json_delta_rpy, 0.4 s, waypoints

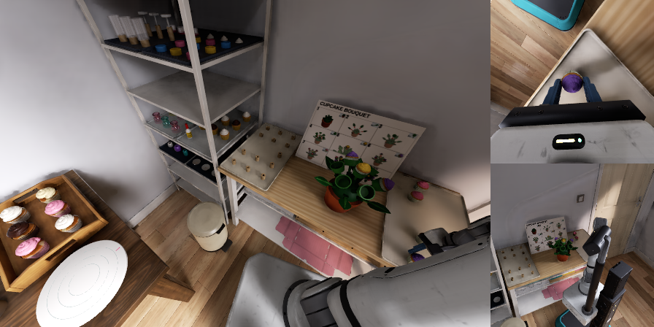R 314 -310 44, 0 0 -100, 86 51 0, 42. Base. Camera -2 177 641, 64 23 -74, 34 -94 0

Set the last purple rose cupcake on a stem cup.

{"arm": {"position": {"x": 17.4, "y": 38.3, "z": 114.7}, "rotation": {"roll": -1.3, "pitch": 0.6, "yaw": 0.2}, "grip": 0.29}}
